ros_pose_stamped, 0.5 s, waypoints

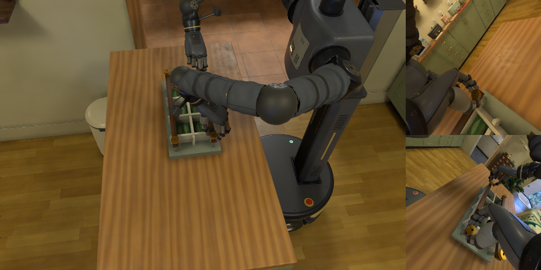R 458 -64 91, 1 0 -100, -17 99 0, 22, tips 15 27 125, 24 64 125, 6 64 126, -10 40 66, -21 39 59. L 434 266 91, 0 0 -100, 92 -39 0, 20, tips 14 -28 125, 24 -63 126, 6 -63 126, -10 -41 66, -22 -39 59. Base. Camera 512 916 930, -4 -61 -79, -100 7 0
right_pose: {position: {x: 0.4579, y: -0.0638, z: 0.0911}, orientation: {x: -0.086, y: 0.996, z: 0.001, w: 0.003}}
right_gripper: {position: 0.0223}
right_thumb: {thumb_x: 0.0150, thumb_y: 0.0266, thumb_z: 0.1246}
right_index: {index_x: 0.0242, index_y: 0.0641, index_z: 0.1252}
right_middle: {middle_x: 0.0058, middle_y: 0.0637, middle_z: 0.1257}
right_ring: {ring_x: -0.0101, ring_y: 0.0398, ring_z: 0.0660}
right_little: {little_x: -0.0215, little_y: 0.0387, little_z: 0.0594}
left_pose: {position: {x: 0.4342, y: 0.2665, z: 0.0914}, orientation: {x: -0.833, y: -0.553, z: 0.000, w: 0.002}}
left_gripper: {position: 0.0203}
left_thumb: {thumb_x: 0.0143, thumb_y: -0.0278, thumb_z: 0.1247}
left_index: {index_x: 0.0242, index_y: -0.0630, index_z: 0.1261}
left_middle: {middle_x: 0.0065, middle_y: -0.0632, middle_z: 0.1258}
left_ring: {ring_x: -0.0100, ring_y: -0.0407, ring_z: 0.0657}
left_little: {little_x: -0.0217, little_y: -0.0395, little_z: 0.0593}
base: {forward: 0.0000, left: 0.0000, turn_left: 0.000}

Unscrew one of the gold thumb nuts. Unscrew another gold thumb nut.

right_pose: {position: {x: 0.4578, y: -0.0631, z: 0.0896}, orientation: {x: -0.511, y: 0.860, z: -0.001, w: 0.001}}
right_gripper: {position: 0.0055}
right_thumb: {thumb_x: 0.0155, thumb_y: 0.0321, thumb_z: 0.1230}
right_index: {index_x: 0.0232, index_y: 0.0586, index_z: 0.1241}
right_middle: {middle_x: 0.0066, middle_y: 0.0591, middle_z: 0.1242}
right_ring: {ring_x: -0.0101, ring_y: 0.0403, ring_z: 0.0650}
right_little: {little_x: -0.0212, little_y: 0.0386, little_z: 0.0593}
left_pose: {position: {x: 0.4345, y: 0.2662, z: 0.0912}, orientation: {x: -0.507, y: -0.862, z: -0.002, w: -0.002}}
left_gripper: {position: 0.0043}
left_thumb: {thumb_x: 0.0165, thumb_y: -0.0386, thumb_z: 0.1213}
left_index: {index_x: 0.0233, index_y: -0.0580, index_z: 0.1241}
left_middle: {middle_x: 0.0065, middle_y: -0.0594, middle_z: 0.1237}
left_ring: {ring_x: -0.0100, ring_y: -0.0407, ring_z: 0.0619}
left_little: {little_x: -0.0207, little_y: -0.0395, little_z: 0.0563}
